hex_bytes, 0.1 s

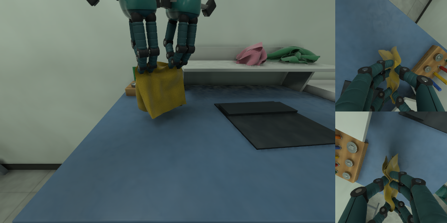R 18 43 318, -10 99 9, 47 13 -87, 0, tips 0 -13 145, 12 5 146, -12 3 145. L -53 47 278, 0 99 15, -47 -13 87, 0, tips 0 14 145, 12 -2 145, -12 -2 146. Base. Head 0 31. Camera 1056, 0 52 85, 100 0 0

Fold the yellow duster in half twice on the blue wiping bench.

8177F47E282081988EFFF8008008008008008008008008007F883A7F67F07F0888FEE800800800800800800800800800800800800800800
